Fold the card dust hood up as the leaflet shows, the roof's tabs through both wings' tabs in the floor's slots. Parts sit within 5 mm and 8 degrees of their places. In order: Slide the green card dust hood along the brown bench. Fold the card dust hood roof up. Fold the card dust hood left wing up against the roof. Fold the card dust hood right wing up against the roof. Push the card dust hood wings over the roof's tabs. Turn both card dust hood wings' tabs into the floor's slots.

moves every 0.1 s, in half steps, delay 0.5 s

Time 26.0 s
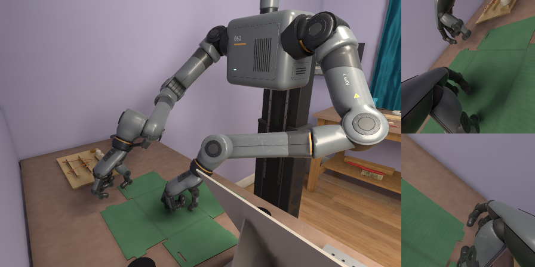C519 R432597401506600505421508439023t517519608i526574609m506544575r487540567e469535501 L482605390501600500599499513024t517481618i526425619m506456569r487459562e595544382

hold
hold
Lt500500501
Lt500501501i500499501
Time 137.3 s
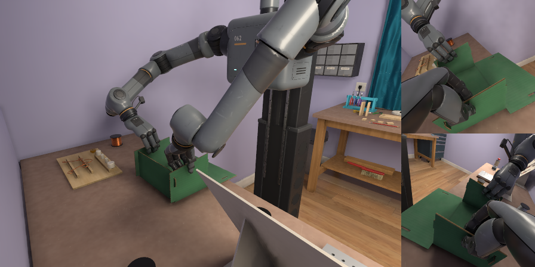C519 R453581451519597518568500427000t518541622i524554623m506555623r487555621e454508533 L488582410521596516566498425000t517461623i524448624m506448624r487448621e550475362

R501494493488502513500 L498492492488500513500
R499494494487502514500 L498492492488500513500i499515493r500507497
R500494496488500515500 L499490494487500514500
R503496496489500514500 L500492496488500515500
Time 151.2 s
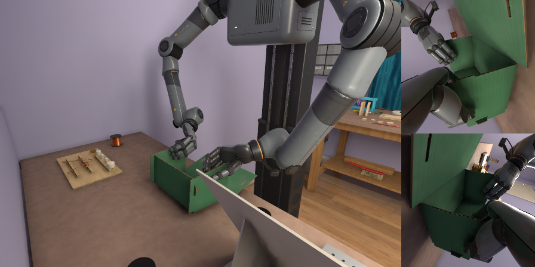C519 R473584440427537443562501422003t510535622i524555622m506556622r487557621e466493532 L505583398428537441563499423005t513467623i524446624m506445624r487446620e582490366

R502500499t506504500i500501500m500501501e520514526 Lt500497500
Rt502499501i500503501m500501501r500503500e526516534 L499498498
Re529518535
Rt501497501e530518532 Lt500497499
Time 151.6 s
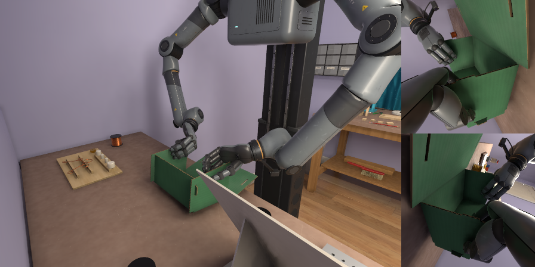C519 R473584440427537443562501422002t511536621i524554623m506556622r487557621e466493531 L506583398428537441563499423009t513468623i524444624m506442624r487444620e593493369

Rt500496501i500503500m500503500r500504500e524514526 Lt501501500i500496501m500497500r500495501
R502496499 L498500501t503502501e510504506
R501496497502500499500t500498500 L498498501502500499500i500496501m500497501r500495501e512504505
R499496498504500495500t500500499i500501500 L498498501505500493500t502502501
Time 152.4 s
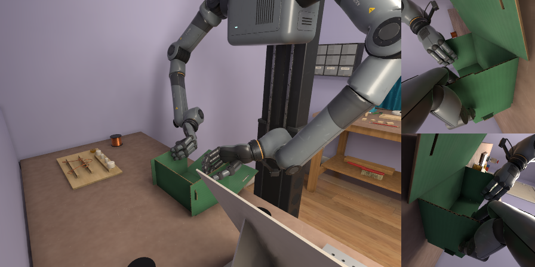C519 R474584440427537443562501422014t517531624i525561625m506562625r486562621e474498541 L505583398428537441563499423010t515467623i525440624m506440624r486440621e596494370

R495498498515498481500 L499498498515498481500
R495496496514498479500 L496498497517500480500
R494498496516500478500 L496498497517500480500
R493500495518500477500 L496500497518500477500
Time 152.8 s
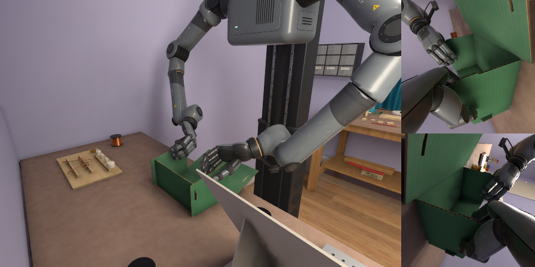C519 R473584440430544445562501422015t517531623i525562625m506562625r486563621e472496542 L505583398431545443563499423014t517469624i525438625m506438625r486438621e597493369

R493498495519500477500 L496498497519500477500
R493496495521498476500 L495498496521500476500
R493498495520498474500e491490491 L497498495521498476500
R493500495520500474500e504506498 L495498496520498474500
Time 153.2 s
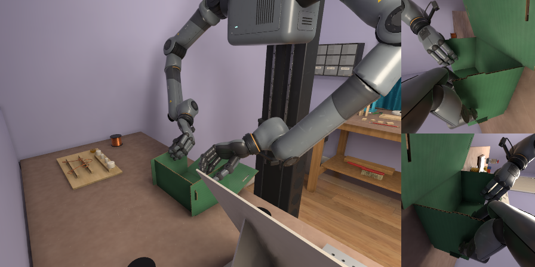C519 R473584439437559450563501422015t517531623i525562625m506562625r486563621e469493542 L505583398438560449564500423015t517469624i525438625m506438625r486438621e597489366

R491502496522500473500e504508494 L494500496522500473500
R493500495522498473500e494502483 L494500496523500475500
R492498493520500474500e490498476 L495500496522498473500e495506503
R495500494520500474500 L494498496522498473500
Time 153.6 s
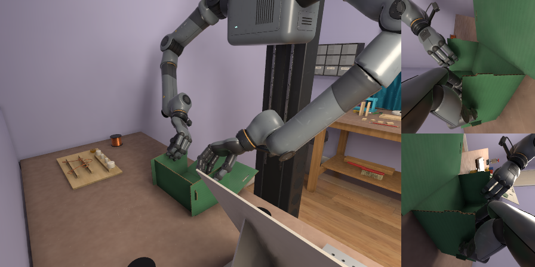C519 R472584439449576459564502423015t517531623i525562625m506562625r486563621e466489540 L505584397450576458564500423015t517469624i525438625m506437625r486438621e596485364

R492498493520500474500 L493498495520500474500
R493500495520500474500 L493502495521500476500
R491500496521500476500 L493502495521498476500
R491500496519498477500 L494500496519498477500
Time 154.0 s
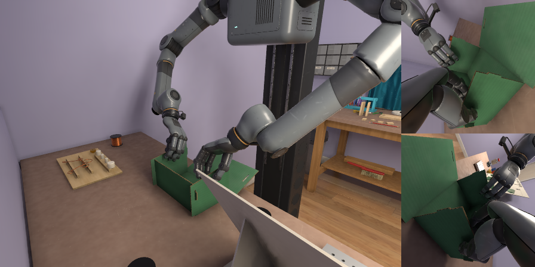C519 R470584438465590472564501424015t517531623i525562625m506562625r486563621e465490538 L504584397466590471564500423015t517469624i525438625m506437625r486438621e594483363

R493500495518498477500 L494500496519500477500
R495502494518500477500 L495502496518500477500
R495502494518500477500 L494502496517498480500
R493500495517500480500 L496502497517498480500
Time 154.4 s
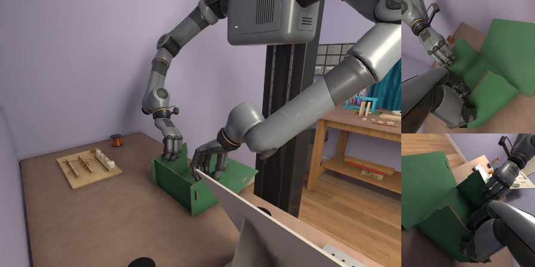C519 R470584437481597485565501424015t517531623i525562625m506562625r486563621e463490532 L504584397482597484565500424015t517469624i525438625m506437625r486438621e591485363

R494500496514500484500 L496502497515500481500
R495500496512500485500 L496500497512500485500
R496502497512500485500 L498502496512500487500
R496502497510500488500 L499502498510500488500
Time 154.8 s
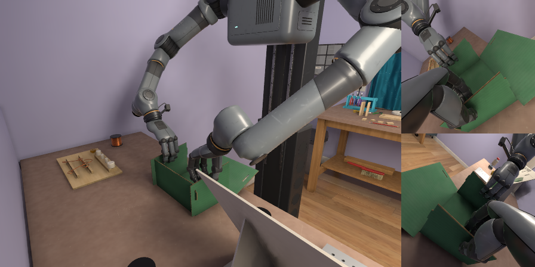C519 R469585436501600501565500424015t517531623i525562625m506562625r486563621e462491524 L503584396502600501565500424015t517469624i525438625m506437625r486438621e585486364

R498502496507500492500 L499502498508500489500
R499502498504500495500
R500500500
hold
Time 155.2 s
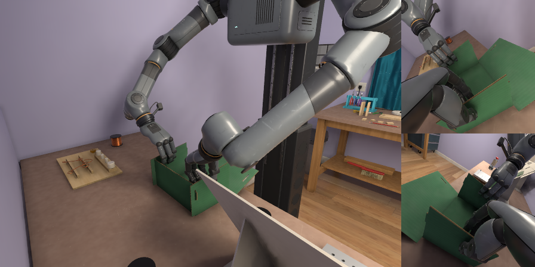C519 R468585436514598512565499424015t517531623i525562625m506562625r486563621e462492516 L503585396515598512566500425015t517469624i525438625m506437625r486438621e579488365

hold
R502500504t500501500m500499500r500499500 Lt500499500m500501500
R501500506501500497500t500505499i500497499m500498499r500498500 L502500499502500499500r500501500
R501502506503500496500t500501500i500499500m500499500 L503500501503500496500t500495499i500502500
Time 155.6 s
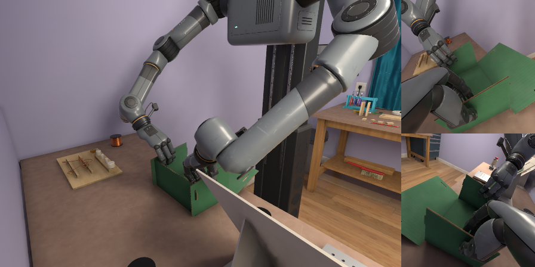C519 R468585435521596517565499424015t517531623i525562625m506562625r486563621e463493511 L503585396522596518566500424015t517469624i525438625m506437625r486438621e575489367

R500502504t500505498i500497499m500498499 L503502501t500498500m500502500r500502500
R500502504502502499500t500499500i500501500m500501500r500499500 L503502501501502497500t500497499r500501500
R499502507504502498500t500505499i500498500m500499500 L504502500t500501500m500501500
Rt501509498i500495499m500497500 L502500499502500499500
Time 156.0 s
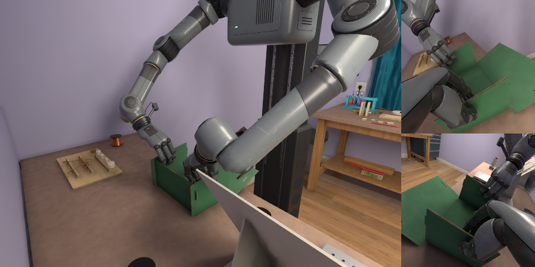C519 R468585436521596517565499424014t517531623i525562625m506562625r486563621e463493511 L503585396522596518566499424015t517469624i525438625m506438625r486438621e575489367

Rt501516495i499491497m500495498 L502500499
Rt499495502i500502501m500500501
Rr500498500 Lt500499500i500502500m500503500r500503500
Rt501505499i500497499m500498500r501494500 Lt500496500i500505500m500505500r500505500
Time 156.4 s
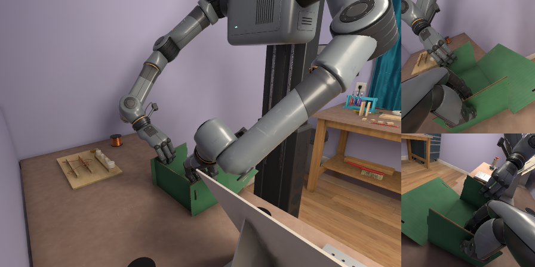C519 R468585437523596518565499424009t517535622i525560624m506561624r486561621e463493511 L503585396523595519565499424010t517466623i525439625m506439625r486439621e575490367

Rt503523490i499486494m500492496r501494500 Lm500505500r500506500
Rt505534483i498480492m500489495r500495500 Lt500496500i500505500m500505500r501506500
Rt500498501i500502501m500501501r500499500 Lt500501500i500505500m500505500r500505500
Rt502511496i500495498m500498499r500496498 Lt500496499i500502499m500501499r500505500
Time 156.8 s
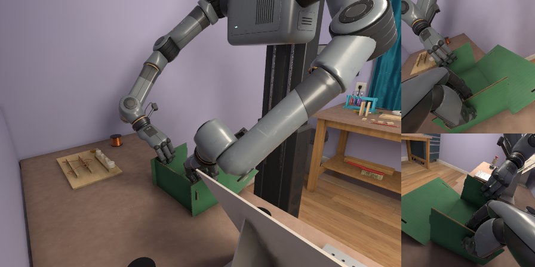C519 R468586437524595520565500424000t517541621i524557623m506558624r486560621e463493511 L504585396524595520565500424010t517467623i525440625m506440625r486439621e575490367

Rt504524489i499488495m500494497r500494497 Lt502484494i499507496m500503497r500503499
Rt505530484i499484493m500491496 Lt504471487i499513493m500506496r500505498
Ri499485493 Lt505466482i499517491m500508495r501507497
Rt505530484i499484493 Li499516492
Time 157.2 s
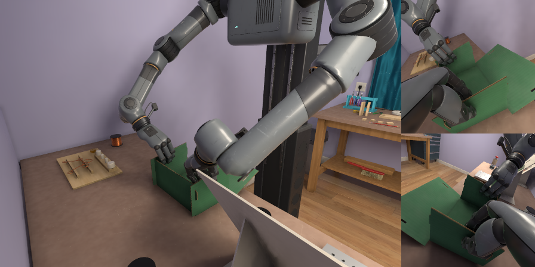C519 R468586437523595520565500424000t517542621i524555623m506556623r487556621e463493511 L504585396524595520565499424003t517464624i524445625m506445625r487445621e575490367

Rm500491496 Lm500509496
Lt505468484r501508496
hold
hold
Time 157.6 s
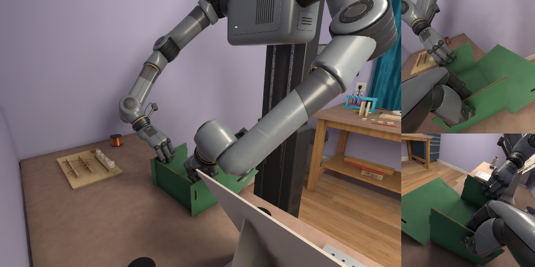C519 R468586438524595520565500424000t517542622i524555623m506556623r487556621e463493511 L504585396524595520565499424000t516462623i524448623m506447623r487448622e575490367

hold
Le492486493
Le482474487
Le478470487
Le476470488
Le476470488
Le475472490
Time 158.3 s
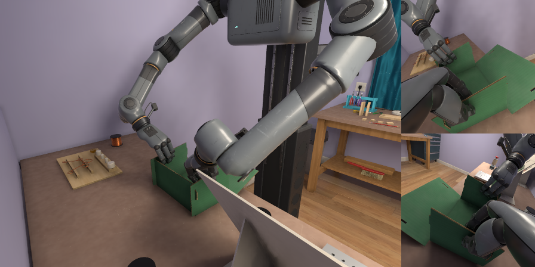C519 R468586437524595520565500424000t517542622i524555623m506555624r487555621e463493511 L504585396524595520565500424000t516462623i524448623m506448624r487448621e575490367

Le479476495
hold
hold
hold
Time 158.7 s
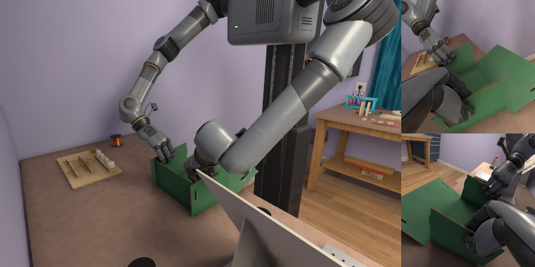C519 R468586437524595520565500424000t517542622i524555623m506555624r487555621e463493511 L504585396524595520565500424000t516462623i524448623m506448624r487448621e570484365

hold
Re496494500
R502500499e487484496 Lt506468483
Re482476491
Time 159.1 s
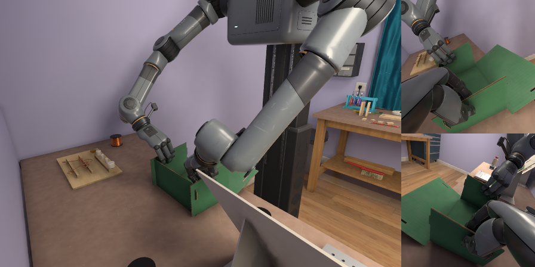C519 R468586437524595520565500424000t517542622i524555623m506555624r487555621e463493511 L504585396524595520565500424000t516462623i524448623m506448624r487448621e566479363

Re482472487
Re484472486
Re484472486
Re485472483
hold
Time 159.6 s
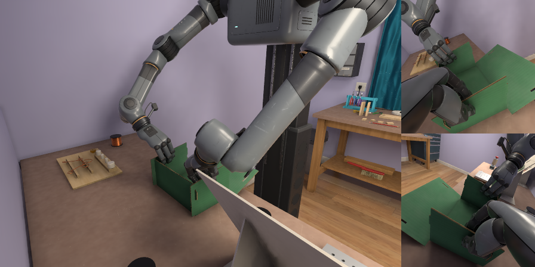C519 R468586437524595520565500424000t517542622i524555623m506555624r487555621e462492510 L504585396524595520565500424000t516462623i524448623m506448624r487448621e567480363

hold
hold
R504494503497500504500 L504494503497500504500i499515493m500508495
R505486506494500505500e486478521 L506486504494500505500
